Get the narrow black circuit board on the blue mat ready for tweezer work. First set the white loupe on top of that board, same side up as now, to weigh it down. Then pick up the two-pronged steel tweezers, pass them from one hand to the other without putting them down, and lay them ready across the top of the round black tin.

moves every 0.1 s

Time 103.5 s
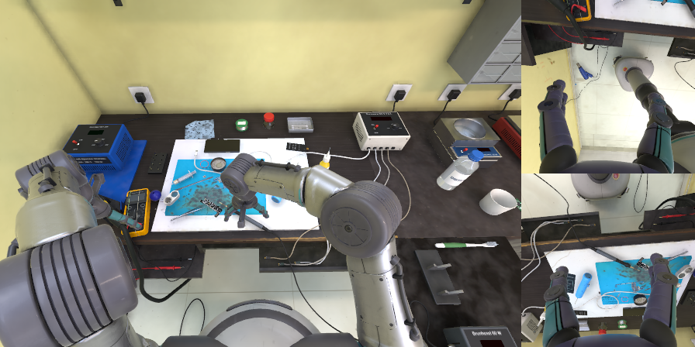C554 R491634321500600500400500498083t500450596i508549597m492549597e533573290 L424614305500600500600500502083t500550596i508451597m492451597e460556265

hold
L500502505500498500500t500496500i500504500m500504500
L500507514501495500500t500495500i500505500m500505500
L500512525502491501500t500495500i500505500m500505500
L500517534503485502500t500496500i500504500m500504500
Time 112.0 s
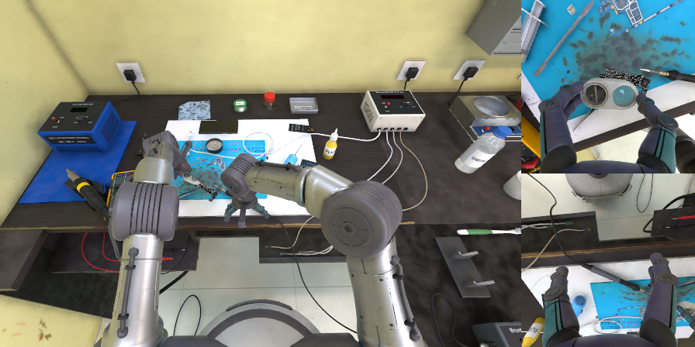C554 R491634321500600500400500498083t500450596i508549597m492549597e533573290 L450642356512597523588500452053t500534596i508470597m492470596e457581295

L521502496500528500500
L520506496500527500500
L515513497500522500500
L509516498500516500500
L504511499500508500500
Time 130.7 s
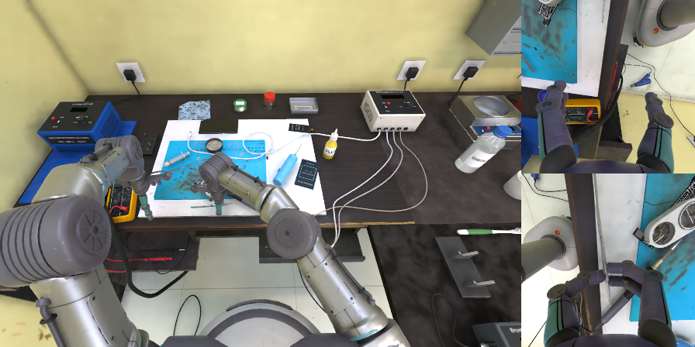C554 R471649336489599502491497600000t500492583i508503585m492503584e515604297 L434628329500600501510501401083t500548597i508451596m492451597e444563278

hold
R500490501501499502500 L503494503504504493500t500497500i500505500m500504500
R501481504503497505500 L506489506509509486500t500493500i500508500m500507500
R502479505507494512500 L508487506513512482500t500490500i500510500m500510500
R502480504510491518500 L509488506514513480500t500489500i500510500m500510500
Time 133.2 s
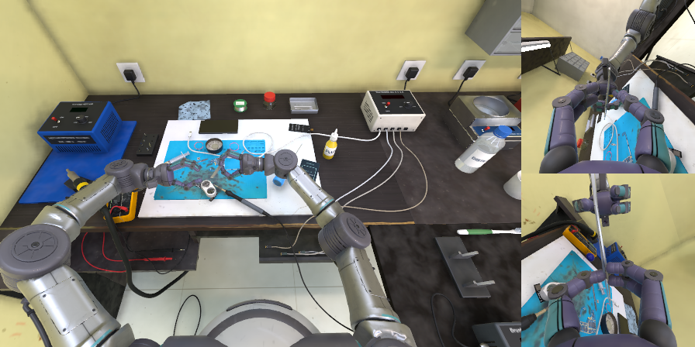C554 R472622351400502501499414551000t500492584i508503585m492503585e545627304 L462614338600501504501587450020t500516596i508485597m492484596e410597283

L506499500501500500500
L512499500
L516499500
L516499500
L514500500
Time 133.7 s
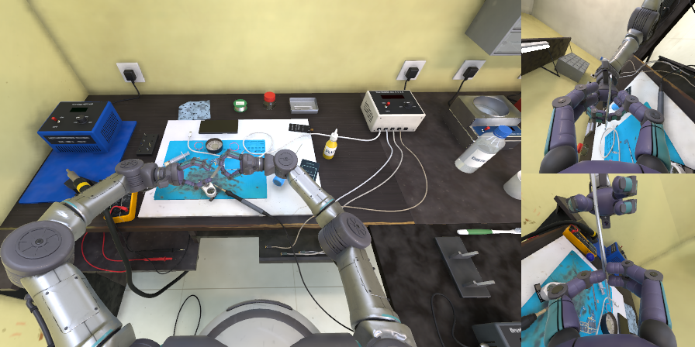C554 R472622351400502501499414551000t500492584i508503585m492503585e545627304 L469614338600501504501587451020t500516596i508485597m492484596e412597285

L510500500
L506500500
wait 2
Lt500498500i500502500m500501500
Lt500494500i500505500m500504500
Li500505500
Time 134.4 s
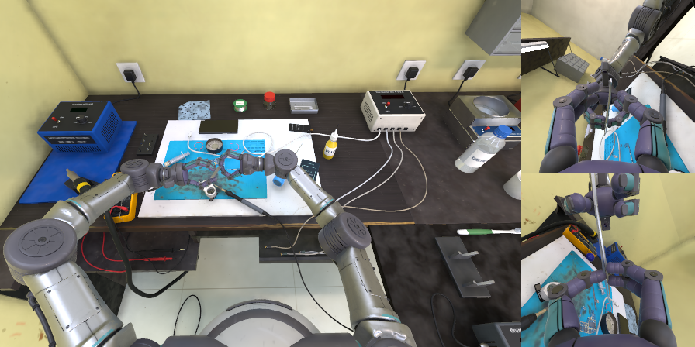C554 R472622351400502501499414551000t500492584i508503585m492503585e545627304 L471614338600501504501587451017t500514596i508486597m492485596e413597285

Lt500494500i500505500m500504500
Lt500494500i500505500m500504501
Lt500494500i500505500m500504501
Lt500494500i500505500m500505500
Lt500498500i500506500m500506500
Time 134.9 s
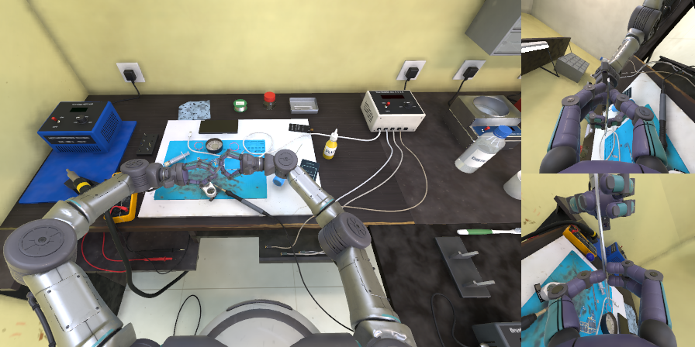C554 R472622351400502501499414551000t500492584i508503585m492503585e545627304 L471614338600501504501587451003t500506597i508493597m492491597e413597285

Lt500500499m500506499
Li500501499m500506500
Lt500489495i500506497m500505497
Lt500482491i500510495m500508495
Lt500478486i500514492m500512492
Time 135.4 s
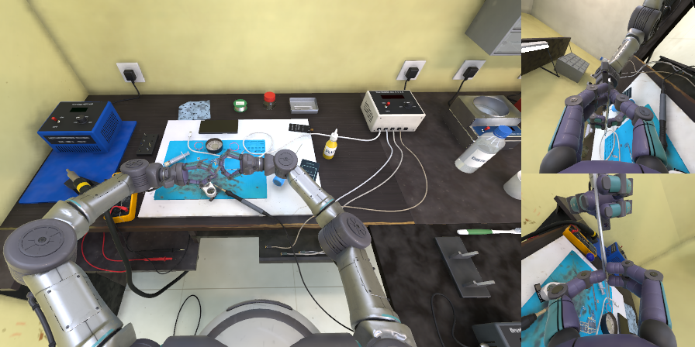C554 R472622351400502501499414551000t500492584i508503585m492503585e545627304 L471614338600501504501587451000t500505596i508495597m492495597e413597285

Lt500480488
Li500515492m500513493
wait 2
Rt500504497i500495496m500497498
Rt500500501i500499500m500499500
Rt500499500i500501500m500501500
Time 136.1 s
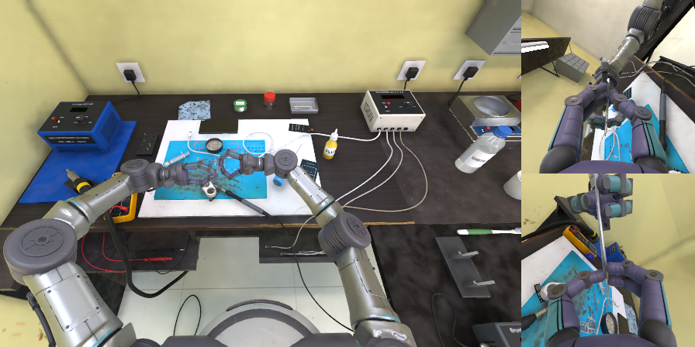C554 R472622351400502501499414551000t500492584i508504585m492503585e545627304 L471614338600501504501587451000t500504596i508495597m492495596e413597285

Rt500499500
Rt500499499i500501499m500501499
Rt500499499i500501499m500501499
Rt500495499i500505499m500505499
Rt500491499i500511499m500511499
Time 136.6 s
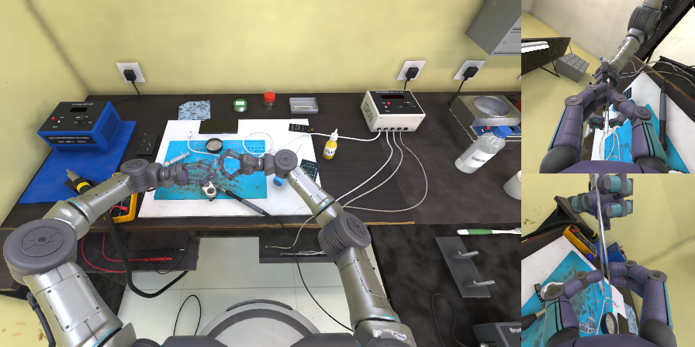C554 R472622351400502501499414551007t500488584i508506585m492507585e545627304 L471614338600501504501587451000t500504596i508495597m492495596e413597285

Rt500489500i500511500m500514499
Rt500494500i500507500m500508500
Rt500499500m500503501
Rt500503500
hold
Rm500499500
Rt500501500
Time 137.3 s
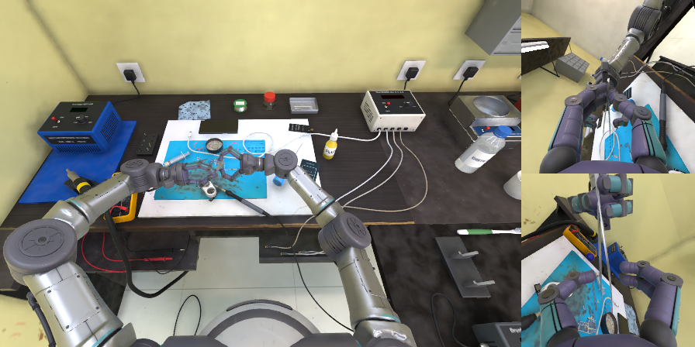C554 R472622351400502501499414551023t500482584i508516584m492517585e545627304 L471614338600501504501587451000t500504596i508495597m492495596e413597285

hold
R508500499 L495500502
R521499498 L488501506t500482489i500516491m500514492
R536498495 L486505516501497502500
R546496489e543510490 L490510530502491507500
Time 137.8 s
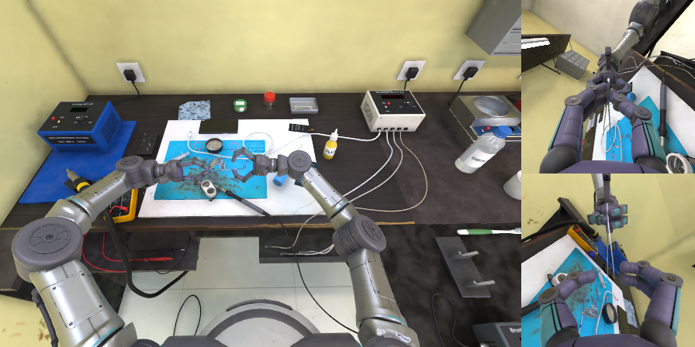C554 R483621350400502501499414551023t500483584i508516584m492516585e554628303 L466616343600504507500587451000t500504596i508495597m492495596e414598287

R546494485 L496513538503486513500
R537494484 L501513538503482516500
R524495488 L503512536504480518500
R511498494 L504511534504480518500
L504511532503480518500
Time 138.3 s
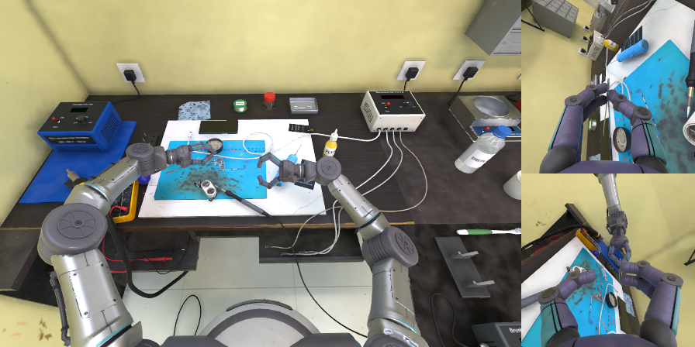C554 R497619344400502501499414551023t500483584i508516584m492516585e569631298 L467623363586531540489589455000t500504596i508495597m492495596e422596292

L504511530503480518500
L504510530504480518500
L504510531504480518500
L504512532504479519500
L504515533503479519500
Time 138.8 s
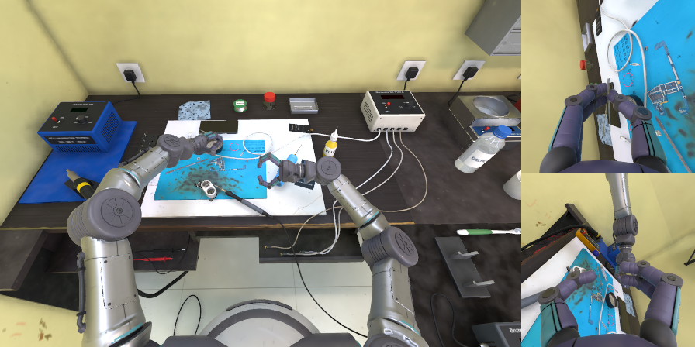C554 R497619344400502501499414551023t500483584i508516584m492516585e569631298 L468630381551551569476585454000t500504596i508495597m492495596e435592298

L504520531503480517500
L504528528503482516500
L504529521503487512500
L504525510502494506500
L501518502
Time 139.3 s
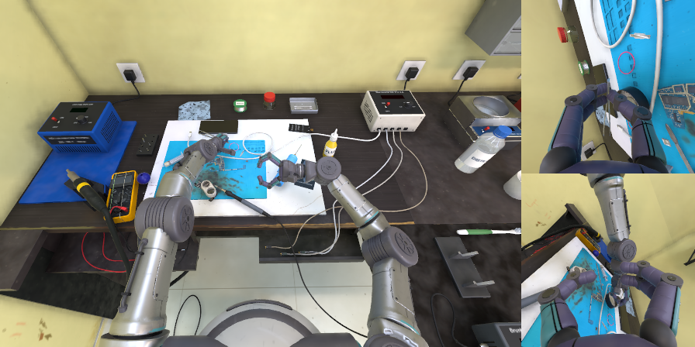C554 R497619344400502501499414551023t500483584i508516584m492516585e569631298 L469644391522556580469582451000t500504596i508495597m492495596e455604304

hold
L500502500
hold
hold
L499507500
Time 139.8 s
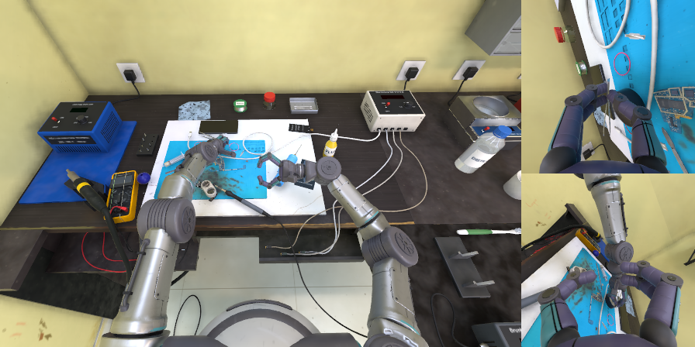C554 R497619344400502501499414551023t500483584i508516584m492516585e569631298 L470645392522556580469582451000t500504596i508495597m492495596e455606304

L499513501
L499514501
L500511501
L500508500
L500506500t500486493i500512494m500511495
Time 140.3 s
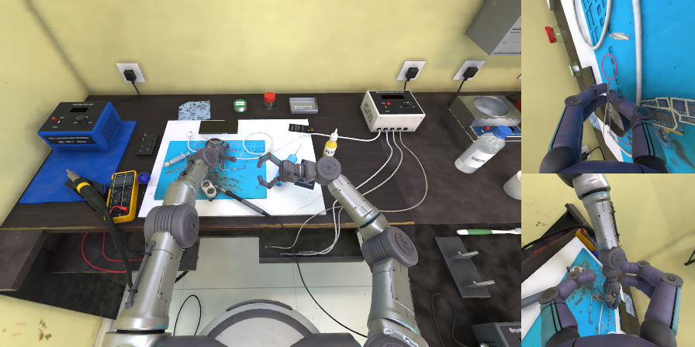C554 R497619344400502501499414551023t500483584i508516584m492516585e569631298 L469651392522556580469582451000t500504596i508495597m492495596e456613304

L499503500t500495498i500504498m500504498
Lt500501500i500499500m500499500
hold
Li500499500
Lt500501500m500500499
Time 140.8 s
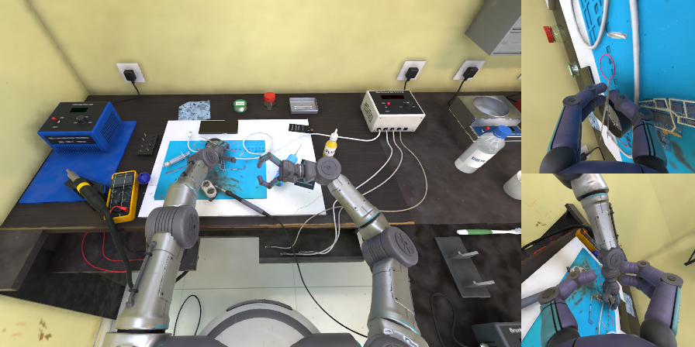C554 R497619344400502501499414551023t500483584i508516584m492516585e569631298 L469652392522556580469582451002t500506597i508493597m492493597e456614304

Lt500503500i500497500m500497500
Lt500507499i500495499m500493499
Lm500494500
Li500497500m500497501
Lt500501500m500500501
hold
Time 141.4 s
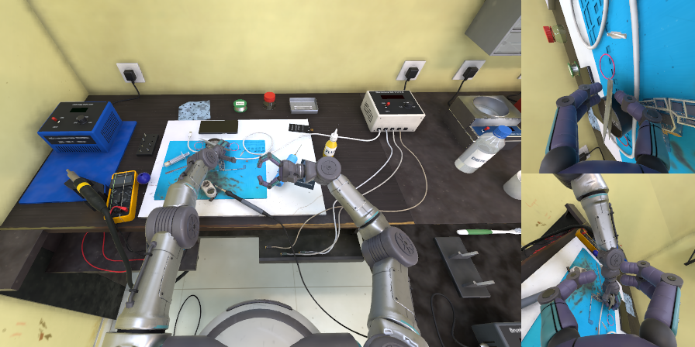C554 R497619344400502501499414551023t500483584i508516584m492516585e569631298 L469652392522556580469582451013t500512596i508488597m492488597e456614304

hold
hold
L497497496
L496493490
L496486482
L496480476
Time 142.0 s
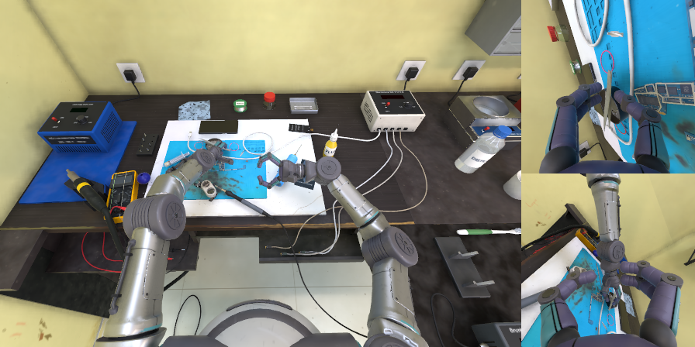C554 R497619344400502501499414551023t500483584i508516584m492516585e569631298 L467648387522556580469582451013t500512596i508488597m492488597e451603303

L497473470
L498470468
L498475473
L498483481
L499491490
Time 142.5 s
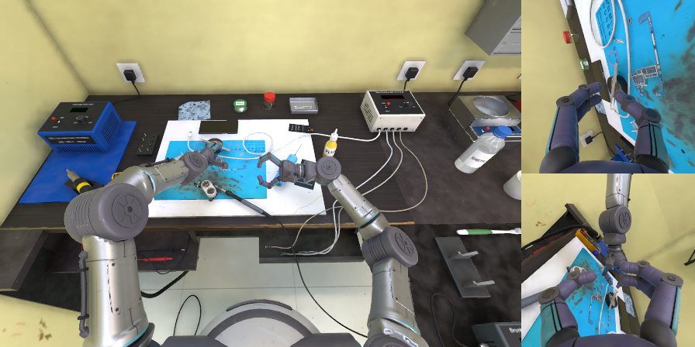C554 R497619344400502501499414551023t500483584i508516584m492516585e569631298 L466636374522556580469582452013t500512596i508488597m492488597e442583295

hold
hold
L500500500
hold
hold
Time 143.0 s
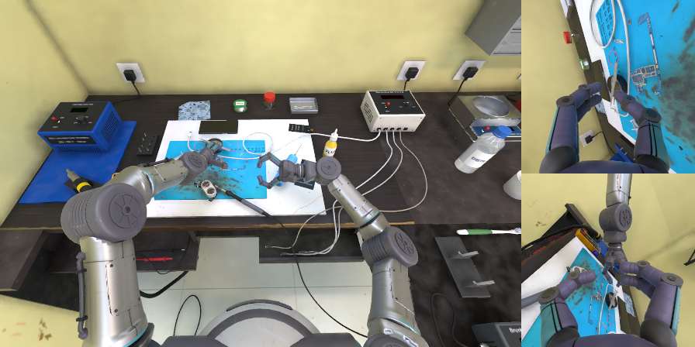C554 R497619344400502501499414551023t500483584i508516584m492516585e569631298 L466635374522556580469582451013t500512596i508488597m492488597e442582295

hold
hold
hold
hold
hold
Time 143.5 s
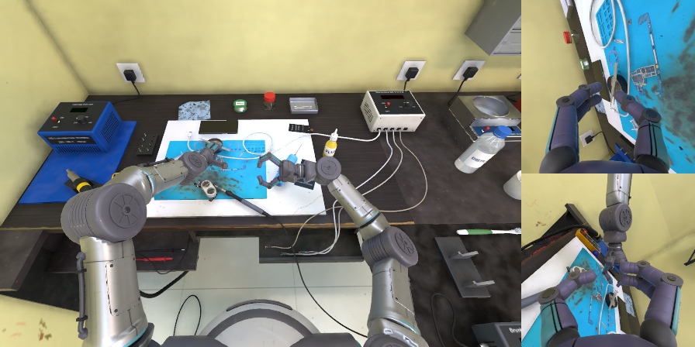C554 R497619344400502501499414551023t500483584i508516584m492516585e569631298 L466635374522556580469582451013t500512596i508488597m492488597e442582295

done
